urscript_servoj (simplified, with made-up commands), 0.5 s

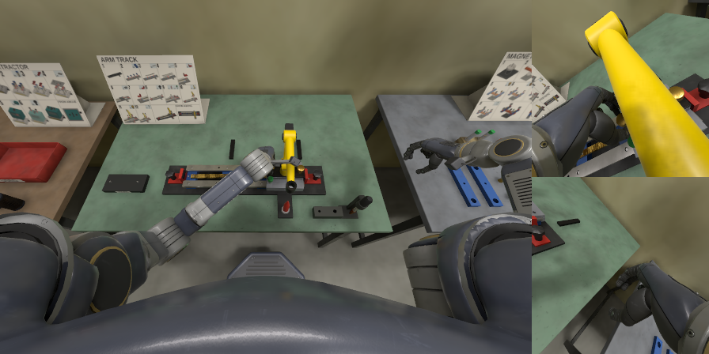R joints 94 66 -86 77 88 -58 -39, 441 -511 193, 0 0 -100, 97 26 0, 43, tips 15 18 124, 24 76 125, 6 75 125, -10 41 66, -21 39 60. L joints 15 22 -64 91 -5 -72 55, 474 -21 117, 2 -14 -99, -100 0 -2, 29, tips 15 -25 125, 24 -69 126, 7 -69 126, -10 -40 66, -22 -39 59. Torso joints 754. Base. Head 0 62. Camera 97 -2 746, 47 0 -88, 0 -100 0
right: servoj([1.6382, 1.1511, -1.4975, 1.3446, 1.5388, -1.0131, -0.6849])
right: rq_move(142)
right: set_thumb([0.015, 0.018, 0.124])
right: set_index([0.024, 0.076, 0.125])
right: set_middle([0.006, 0.075, 0.125])
right: set_ring([-0.010, 0.041, 0.066])
right: set_little([-0.021, 0.039, 0.060])
left: servoj([0.2588, 0.3894, -1.1101, 1.5944, -0.0913, -1.2490, 0.9635])
left: rq_move(178)
left: set_thumb([0.015, -0.025, 0.125])
left: set_index([0.024, -0.069, 0.126])
left: set_middle([0.007, -0.069, 0.126])
left: set_ring([-0.010, -0.040, 0.066])
left: set_little([-0.022, -0.039, 0.059])
set_torso([0.754])
set_base([0.000, 0.000, 0.0000])
set_head([-0.0001, 1.0829])

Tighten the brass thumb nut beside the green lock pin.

right: set_index([0.024, 0.075, 0.125])
right: set_middle([0.006, 0.076, 0.125])
right: set_little([-0.021, 0.039, 0.059])
left: servoj([0.2000, 0.3644, -1.0737, 1.5943, -0.1962, -1.3143, 1.2478])
left: set_thumb([0.014, -0.024, 0.125])
left: set_little([-0.021, -0.039, 0.059])
set_base([0.000, 0.000, -0.0001])
set_head([0.0007, 1.0815])
